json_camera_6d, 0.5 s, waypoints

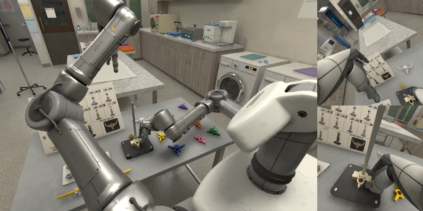R -93 183 842, -31 87 39, -34 -48 81, 6, tips 16 35 134, 17 67 135, 7 49 68, -11 47 60. L -194 -169 666, 0 86 51, 55 43 -72, 74, tips 9 10 133, 16 -112 134, 6 -47 80, -11 -43 71. Base. Camera 1394, 0 -86 -51
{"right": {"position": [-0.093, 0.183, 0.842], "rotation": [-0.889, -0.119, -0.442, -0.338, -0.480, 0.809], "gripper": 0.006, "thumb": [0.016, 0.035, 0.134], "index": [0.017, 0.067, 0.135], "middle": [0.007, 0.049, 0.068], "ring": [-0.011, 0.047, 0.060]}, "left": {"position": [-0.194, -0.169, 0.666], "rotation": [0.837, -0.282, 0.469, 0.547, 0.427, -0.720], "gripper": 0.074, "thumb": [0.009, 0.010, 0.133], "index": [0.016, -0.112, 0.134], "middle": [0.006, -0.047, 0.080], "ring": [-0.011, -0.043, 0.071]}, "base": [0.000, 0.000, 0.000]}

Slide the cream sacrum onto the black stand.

{"right": {"position": [-0.092, 0.182, 0.842], "rotation": [-0.890, -0.118, -0.440, -0.338, -0.479, 0.810], "gripper": 0.012, "thumb": [0.015, 0.031, 0.133], "index": [0.017, 0.072, 0.135], "middle": [0.007, 0.049, 0.068], "ring": [-0.011, 0.046, 0.060]}, "left": {"position": [-0.194, -0.169, 0.666], "rotation": [0.837, -0.282, 0.469, 0.547, 0.426, -0.720], "gripper": 0.074, "thumb": [0.009, 0.010, 0.133], "index": [0.016, -0.113, 0.135], "middle": [0.006, -0.047, 0.080], "ring": [-0.011, -0.043, 0.071]}, "base": [0.000, 0.000, 0.000]}
